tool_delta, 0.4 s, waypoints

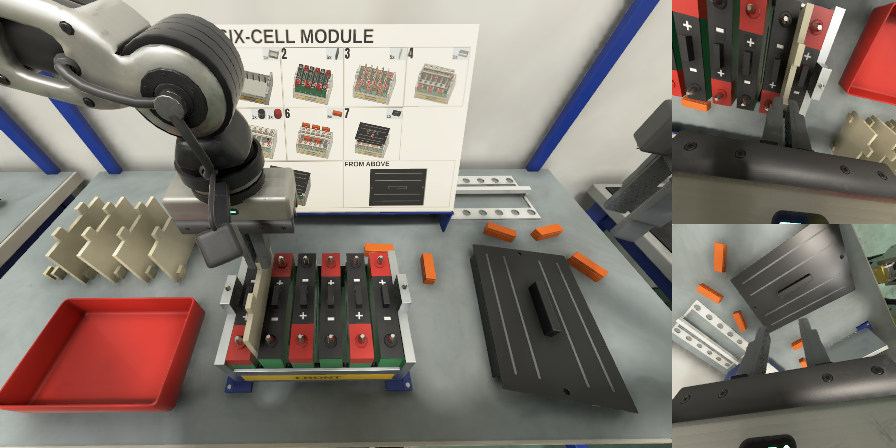R 320 215 202, 0 100 0, -44 0 -90, 36. L -97 278 189, 0 100 0, -100 0 -1, 5. Base. Head 0 49. Camera 431, 0 75 66, 100 0 0

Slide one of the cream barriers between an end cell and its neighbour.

R500500500 L500500538500500500495 B500500500
